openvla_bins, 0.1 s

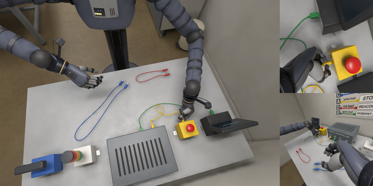R -200 -86 673, 53 -11 84, 61 74 -29, 26, tips 15 26 124, 21 67 125, 4 68 125, -12 68 122, -28 70 109. L 232 155 798, -49 81 31, -67 -12 -73, 1, tips 18 -35 106, 19 -57 108, 7 -44 69, -10 -40 61, -21 -40 55. Base. Camera 826, 2 -38 -92

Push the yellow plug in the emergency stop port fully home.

128 128 128 128 128 128 68 128 128 128 128 128 128 128 128 128 128 128 128 128 128 128 128 128 128 128 128 128 0 128 128 128 128 128 128 128 128 128 128 128 128 128 128 128 128 128 128
